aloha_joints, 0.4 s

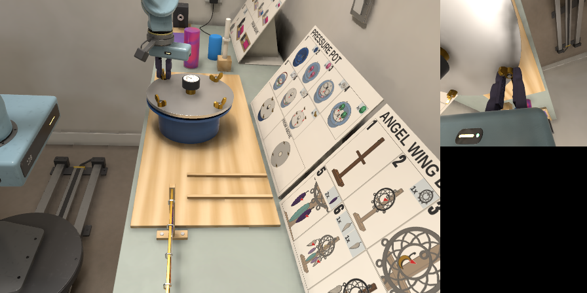R joints -3 26 17 110 -24 53 -65, 506 129 134, 0 1 -100, -97 24 0, 14. Torso joints 447. Base. Camera 565 -737 549, 11 79 -60, 99 -8 8
[-0.050, 0.456, 0.300, 1.918, -0.421, 0.919, -1.128, 0.19, 0.447, 0.000, 0.000, 0.000]

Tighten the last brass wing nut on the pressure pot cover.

[-0.113, 0.451, 0.222, 1.912, -0.374, 0.917, -0.850, 0.00, 0.447, 0.000, 0.000, 0.000]
